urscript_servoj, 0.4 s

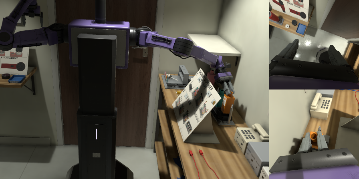R joints 85 141 70 94 -100 -106 -29, -102 -765 184, -70 -31 -64, -42 91 2, 22. L joints 106 124 126 138 -21 -137 -102, 257 449 450, 41 14 -90, 19 -98 -7, 94. Torso joints 825. Base. Camera -1540 -154 828, 91 -4 -41, -2 -100 5
servoj([1.4759, 2.4615, 1.2259, 1.6359, -1.7521, -1.8478, -0.5128]) # right
rq_move(194) # right
servoj([1.8438, 2.1582, 2.2038, 2.4095, -0.3633, -2.3938, -1.7873]) # left
rq_move(0) # left
set_torso([0.825])
set_base([0.000, 0.000, 0.0000])

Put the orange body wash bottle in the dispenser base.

servoj([1.4366, 2.4393, 1.1832, 1.6279, -1.7828, -1.7773, -0.4764]) # right
rq_move(255) # right
servoj([1.8439, 2.1579, 2.2030, 2.4098, -0.3643, -2.3933, -1.7870]) # left
set_base([0.000, 0.000, -0.0001])
